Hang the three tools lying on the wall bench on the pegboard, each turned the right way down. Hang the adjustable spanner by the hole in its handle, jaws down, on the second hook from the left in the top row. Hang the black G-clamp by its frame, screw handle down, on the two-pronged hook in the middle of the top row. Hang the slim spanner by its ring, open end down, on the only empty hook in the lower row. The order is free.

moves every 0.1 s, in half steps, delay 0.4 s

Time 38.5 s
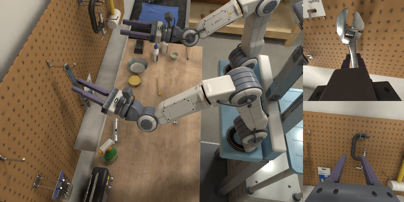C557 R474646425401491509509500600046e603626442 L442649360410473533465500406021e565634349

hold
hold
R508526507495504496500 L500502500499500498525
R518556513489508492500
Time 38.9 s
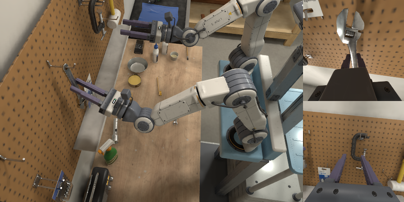C557 R474646425401491509509500600046e603626442 L441649360411470533465500406021e563635349

R529594521481514485500
R539620527474518482500
R544642531470522478500
R545652533467524477500 L502500499
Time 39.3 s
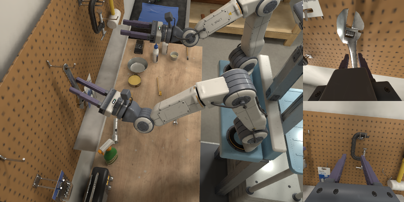C557 R475649426401493510510501599046e603626442 L441649360410471533465500406046e563635349

R545656533466526475500 L515504494
R545656533466526475500 L534510487
R547656532466526475500 L560520477
R548656531466526475500 L580526471
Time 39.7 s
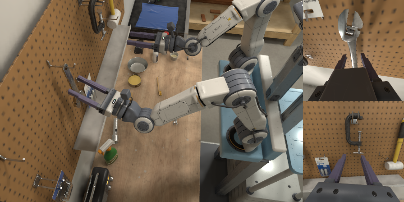C557 R481669430402505520521514597046e601626441 L441649360410471533465500406046e563635349

R547656529466526475500 L593532466
R550656525466528475500 L598532463
R552656524468528474500 L589528468
R556656524468528474500 L574524474
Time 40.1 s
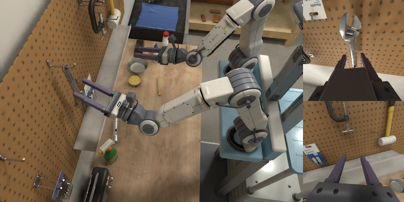C557 R488690435407520530535526590046e597627439 L447651358410471533465500406046e566634348

R558654523468528474500 L548516483
R560654522468530474500
R561652521469530476500
R565652520468530474500
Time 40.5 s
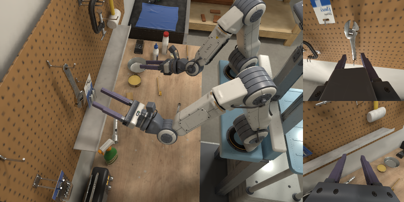C557 R495714439416538538551536578046e589630434 L461656353410471533465500406046e574631347

R569652518468530474500
R571650514468530474500
R574650510470532473500
R575648509470532473500
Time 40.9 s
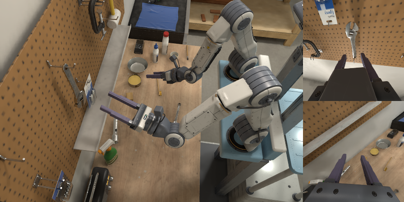C557 R506741443430558542569540560046e576637428 L465658351410471533465500406046e577630347

R577648509470534473500
R577646509470534473500
R580646505470534473500
R579644503469534471500
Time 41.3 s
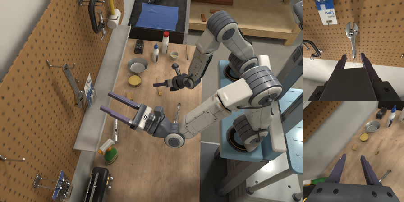C557 R517765445446573541583538541046e564646424 L466658351410471533465500406046e577630347

R581644502471534470500
R580642500471534470500
R576642498471536470500
R572642495471536472500
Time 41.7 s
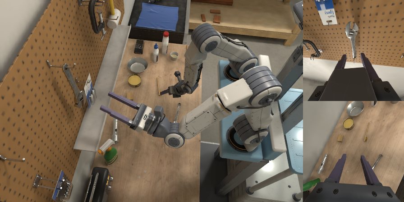C557 R528788446465586537593530519046e551659423 L466658351410471533465500406046e577630347

R565640495471536472500
R558632494473534476500
R543610495475528479500
R529582496481522485500
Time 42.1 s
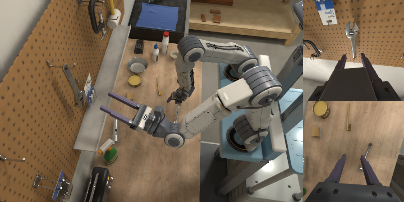C557 R540810446485595527599516497046e540677426 L466658351410471533465500406046e577630347

R517550498488514490500
R510528497
hold
hold
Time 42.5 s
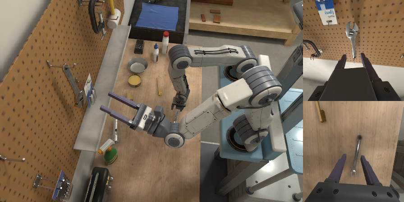C557 R548829445501599516598503480046e534694433 L465658351410471534465500406046e577630347

hold
hold
R501502502
R504506503
